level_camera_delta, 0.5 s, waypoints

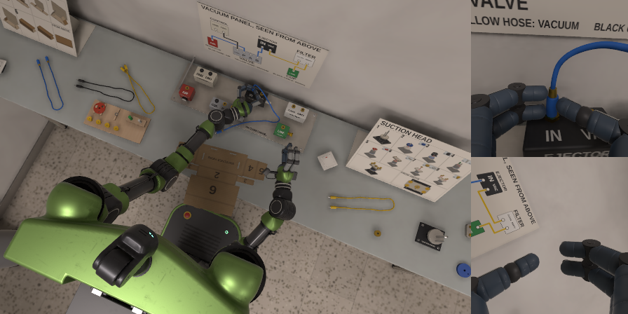R 207 1113 304, 18 -51 84, 10 -84 -54, 21, tips 0 -20 129, 12 19 130, -12 19 130. L 87 1357 642, 46 7 89, 89 5 -46, 9, tips 0 15 127, 12 -10 129, -12 -10 130. Base. Camera 1438, 0 97 23, 100 0 0

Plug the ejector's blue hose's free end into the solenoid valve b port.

R500500500500500500501t500500500i500499500m500499500 L499501500500500500514t500505503i500491501m500490501 B500500500
